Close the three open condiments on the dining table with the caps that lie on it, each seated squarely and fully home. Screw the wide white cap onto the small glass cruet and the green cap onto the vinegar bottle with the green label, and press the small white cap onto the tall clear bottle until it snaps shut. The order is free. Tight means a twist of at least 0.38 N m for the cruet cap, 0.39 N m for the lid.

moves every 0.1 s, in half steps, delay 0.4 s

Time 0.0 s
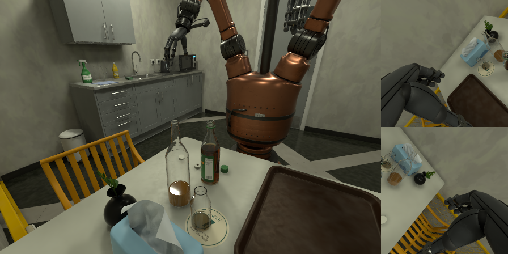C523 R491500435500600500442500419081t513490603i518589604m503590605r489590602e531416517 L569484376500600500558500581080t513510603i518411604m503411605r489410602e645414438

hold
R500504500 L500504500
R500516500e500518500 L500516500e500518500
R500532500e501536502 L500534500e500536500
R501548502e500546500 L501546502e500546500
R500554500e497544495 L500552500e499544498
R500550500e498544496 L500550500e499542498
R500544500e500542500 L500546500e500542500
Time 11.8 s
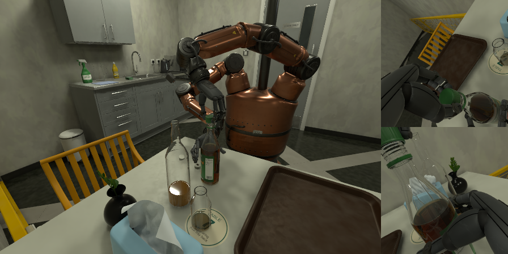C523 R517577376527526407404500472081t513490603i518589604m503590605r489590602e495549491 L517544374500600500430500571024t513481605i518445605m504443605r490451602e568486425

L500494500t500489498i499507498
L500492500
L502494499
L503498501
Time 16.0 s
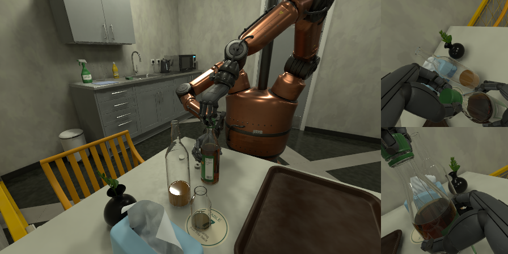C523 R517577376527526407404500472059t513504604i518575605m503576605r489575602e495549491 L516547376501600499584500555024t514481604i517445605m503444605r490451602e604465406

L504502500502588499500
L504504500503592501500
L505504502503594501500t498484497
L504504503502582499500
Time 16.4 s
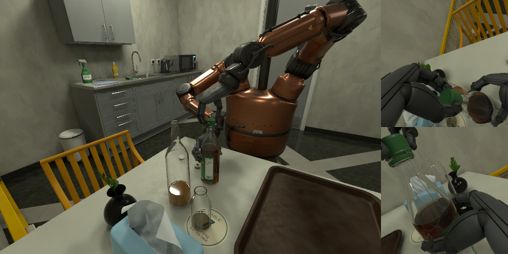C523 R517577376527526407404500472059t513504604i518575605m503576605r489575602e495549491 L516547377501600499600499502024t513481604i517445605m503444605r490451602e613484391

L503504501502566499500
L503504501502538499500
hold
hold
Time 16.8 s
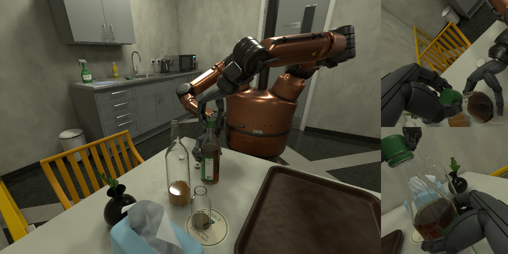C523 R517577375527526407404500472059t513504604i518575605m503576605r489575602e495549491 L517547377500600499580500440024t513481605i517445605m503444605r490451602e603500391

Rt501518499i499490500m501493499r500497500 Lt499487497i500507498m501504499
Rt502528496i499484499m501490499r500495500 L501502502t499495499i500503499m500502499
Rt502533495i499481499m500489499 Lt500501500i500499500m500499500r500499500
Rt502534494i499480499m500488499r501495500 Lt500503500i500497500m500497500r500497500
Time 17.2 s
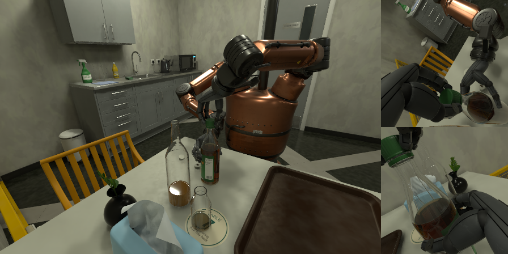C523 R517577376527526407404500472059t513504604i518575605m503576605r489575602e495549491 L518547377500600500564500423024t513481605i517445605m503444605r490451602e596502393

Rr501494500 L503502501500502500500t500505500i500495500m500495500r500494500
Lt500514499i500483500m500485500r500478500
Lt500511499
Lt500507500i501490500
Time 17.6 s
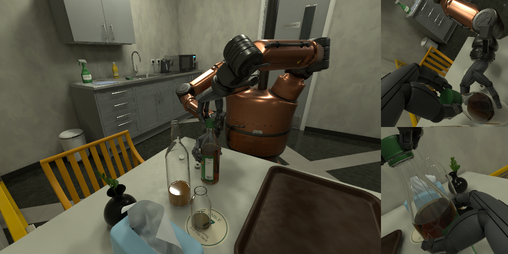C523 R517577376527526407404500472058t513505604i517574605m503576605r489575602e495549491 L517547377500600500564500423027t513483605i517444605m503443605r490450602e596502393

Lt500501500r500494499
hold
L500498500500496500500r500499500
L496498497500474500500
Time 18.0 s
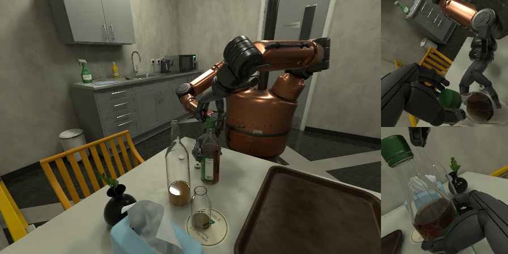C523 R517577376527526407404499472058t513505604i517574606m503576605r490575602e495549491 L518547377500600500563500423053t513494604i517429605m503429605r490431603e596502393

L495496496500446500500e559482475
L498498496500420500500e579462473
L497498499500404500500e577434488
L498498501500404500500e551414507
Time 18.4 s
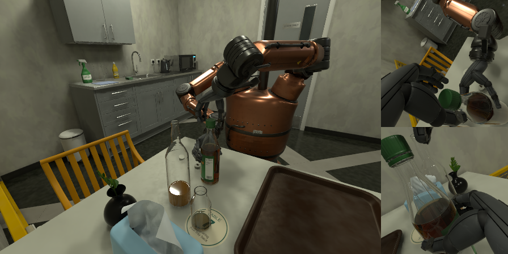C523 R517577376527526407404499472058t513505604i517574606m503576605r490575602e495549491 L517547377500600500566500425054t513494604i518428605m503427605r489427602e599501392

L499498503501410502500
L499500503501416502500
L498500501501418502500
L498496501501420502500
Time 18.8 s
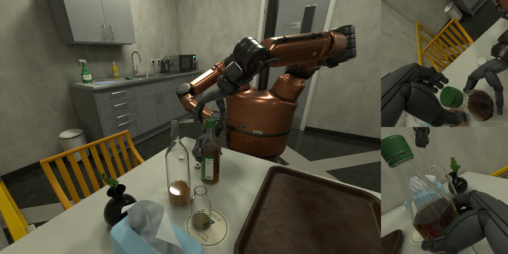C523 R517577375527526407404499472058t513505604i517574606m503576605r490575602e495549491 L517547376501600499597499476054t513494604i518428605m503427605r490427602e613488390

L500496500500422500500e439430581
L501496497500416500500e436454575
L501498497500410500500
L500496496498402501500
